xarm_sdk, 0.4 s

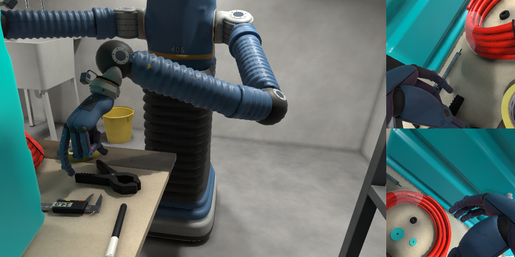R 826 -361 205, 0 0 -100, 100 0 0, 116, tips 15 -27 139, 23 111 142, 6 111 142, -11 111 137. L 854 -66 41, 0 0 -100, -96 30 0, 58, tips 15 9 141, 15 -92 142, 6 -34 80, -8 -32 70. Camera 1383 234 379, -91 -11 -41, -14 99 4
right.set_servo_cartesian([825.9, -360.7, 204.7, -179.9, -0.1, 90.0])
right.set_gripper_position(850)
right.move_thumb(15.0, -27.0, 138.7)
right.move_index(23.1, 110.7, 142.2)
right.move_middle(6.1, 111.0, 142.1)
right.move_ring(-10.6, 111.5, 137.5)
left.set_servo_cartesian([853.9, -66.4, 41.2, 179.8, -0.3, -107.2])
left.set_gripper_position(423)
left.move_thumb(15.0, 9.5, 141.4)
left.move_index(15.3, -92.2, 142.3)
left.move_middle(6.0, -34.5, 79.9)
left.move_ring(-8.4, -31.5, 70.0)

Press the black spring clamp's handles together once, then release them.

right.set_servo_cartesian([825.8, -360.8, 204.6, -179.9, 0.0, 90.0])
left.set_servo_cartesian([829.5, -64.8, 121.1, 179.8, -0.3, -107.2])
left.set_gripper_position(422)
left.move_thumb(14.9, 9.2, 141.5)
left.move_index(15.4, -92.3, 142.5)
left.move_middle(6.0, -34.5, 80.0)
left.move_ring(-8.4, -31.5, 70.1)
